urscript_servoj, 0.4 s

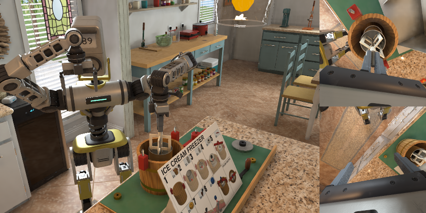R joints 132 26 -72 98 -43 115 -91, 267 -82 426, 0 0 -100, 0 100 0, 110. L joints 139 40 -121 98 -55 90 130, 422 201 283, 0 0 -100, 99 -13 0, 10. Torso joints 477. Base. Camera 1357 -123 824, -86 30 -41, 33 94 0
servoj([2.3066, 0.4579, -1.2569, 1.7086, -0.7440, 2.0079, -1.5844]) # right
rq_move(0) # right
servoj([2.4228, 0.7039, -2.1182, 1.7115, -0.9542, 1.5623, 2.2702]) # left
rq_move(233) # left
set_torso([0.477])
set_base([0.000, 0.000, 0.0000])

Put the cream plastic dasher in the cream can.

servoj([2.3672, 0.7282, -2.1450, 1.7855, -1.0141, 1.4768, 2.3029]) # left
rq_move(255) # left
set_base([0.000, 0.000, 0.0004])
